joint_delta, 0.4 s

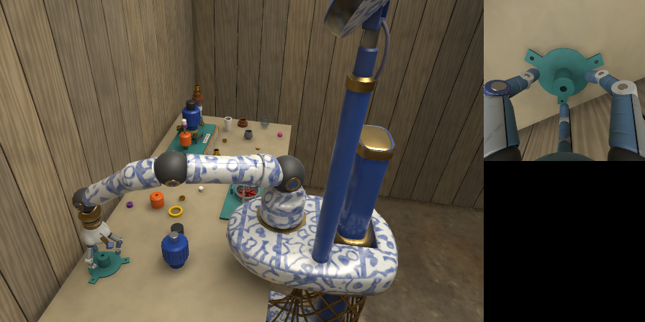R joints -25 73 -29 59 34 56 -31, 653 114 54, 0 0 -100, 90 43 0, 77, tips 0 -51 147, 39 22 147, -38 22 147. Torso joints 594. Base. Camera 94 875 1042, 9 -81 -57, -99 -14 3

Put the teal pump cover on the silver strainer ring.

R503514504492502491501484t500507500i494496500m506496500 B500500500
